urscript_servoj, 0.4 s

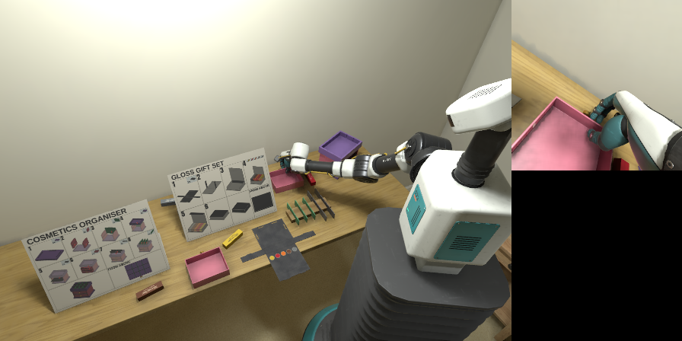R joints 14 35 53 3 -49 59, 415 -632 815, 0 0 -100, 44 -90 0, 17, tips 15 31 124, 23 63 126, 6 63 125, -10 40 67, -22 39 60. Torso joints 451. Base. Camera 405 592 1981, 9 -71 -69, -99 -11 -2
servoj([0.2446, 0.6127, 0.9323, 0.0459, -0.8633, 1.0343])
rq_move(209)
set_thumb([0.015, 0.031, 0.124])
set_index([0.023, 0.063, 0.126])
set_middle([0.006, 0.063, 0.125])
set_ring([-0.010, 0.040, 0.067])
set_little([-0.022, 0.039, 0.060])
set_torso([0.451])
set_base([0.000, 0.000, 0.0000])

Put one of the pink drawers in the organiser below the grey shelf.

servoj([0.2417, 0.6162, 0.9361, 0.0497, -0.8649, 1.0338])
set_little([-0.022, 0.039, 0.059])
set_base([0.000, 0.000, 0.0003])
